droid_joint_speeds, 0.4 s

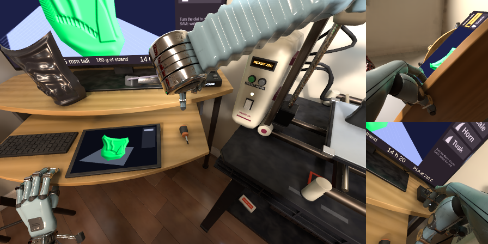R joints 136 52 -108 123 -119 81 -60, 578 -51 229, 13 -3 -99, 95 -26 14, 89, tips 16 36 127, 26 142 128, 7 142 127, -9 63 71, -21 61 63. L joints 6 0 46 75 151 -66 -142, 469 410 -13, 97 13 -22, -21 -2 -98, 24, tips 16 -69 127, 25 -110 128, 6 -110 128, -11 -109 122, -28 -107 106. Torso joints 253. Head -5 42. Camera 180 -7 473, 74 -6 -67, -9 -100 0

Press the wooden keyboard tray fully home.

[0.00, 0.00, 0.00, 0.00, 0.00, 0.00, 0.00, 0.17, 0.000, 0.000, 0.000, 0.000, 0.000, 0.000, 0.000, 0.000, 0.000, 0.000, 0.000, 0.000, 0.000, 0.000, 0.000, 0.06, 0.01, 0.00, -0.03, -0.02, 0.03, -0.02, 0.91, 0.000, 0.000, 0.000, 0.000, 0.000, 0.000, 0.000, 0.000, 0.000, 0.000, 0.000, 0.000, 0.000, 0.000, 0.000, 0.000, 0.00, 0.00]
